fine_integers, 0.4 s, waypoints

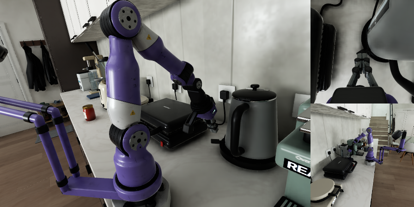R 237 -209 1003, 35 -32 -88, -59 -81 6, 0. Camera -301 -143 1290, 92 23 -31, 20 -97 -12
23705,-20884,100309,27245,-8668,6630,0

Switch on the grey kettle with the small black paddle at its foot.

23814,-20715,99209,27156,-8690,7027,0
